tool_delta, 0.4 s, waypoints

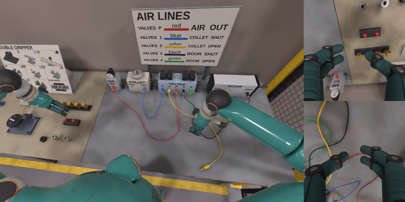R 145 628 249, -12 99 5, -46 -1 -89, 22, tips 0 -20 145, 12 19 146, -12 18 146. L -457 531 302, 3 99 10, -96 0 29, 40, tips 0 29 145, 12 -28 147, -12 -28 146. Base. Camera 732, -7 85 53, 100 8 0

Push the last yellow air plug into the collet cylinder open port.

R559555512495503445501t500500500i500501500m500500500 L500500500500500500499t500500500i500499500m500500500 B500500500
